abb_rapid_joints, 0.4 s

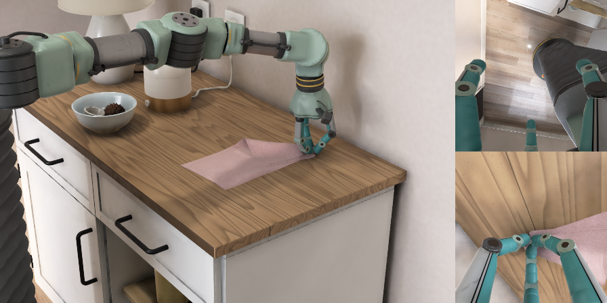R joints 88 34 108 36 53 88 -1, 469 -709 19, 6 -6 -100, 9 99 -6, 1, tips 0 -11 145, 6 4 144, -6 4 144. L joints 117 38 -78 124 -99 125 -42, 331 147 298, 0 0 -100, 0 -100 0, 142, tips 0 82 147, 71 -41 147, -71 -41 147. Torso joints 299. Camera -1073 -762 757, 89 14 -44, 15 -99 0
T_ROB_R: MoveAbsJ [88.0,34.5,108.1,35.6,53.5,88.0,-0.5], vmax, fine, tool0;
T_ROB_R: g_MoveTo 1.2;
T_ROB_R: Set_thumb [0.0,-10.8,144.7];
T_ROB_R: Set_index [6.2,4.1,143.7];
T_ROB_R: Set_middle [-6.3,3.9,143.8];
T_ROB_L: MoveAbsJ [117.3,38.3,-78.1,124.2,-99.4,124.9,-42.3], vmax, fine, tool0;
T_ROB_L: g_MoveTo 142.1;
T_ROB_L: Set_thumb [0.0,82.0,146.6];
T_ROB_L: Set_index [71.1,-41.0,146.5];
T_ROB_L: Set_middle [-71.1,-41.0,146.5];
Set_torso [298.8];

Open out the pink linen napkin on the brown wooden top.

T_ROB_R: g_MoveTo 23.9;
T_ROB_R: Set_thumb [0.0,-19.9,146.8];
T_ROB_R: Set_index [16.9,10.3,146.5];
T_ROB_R: Set_middle [-16.7,10.3,146.6];
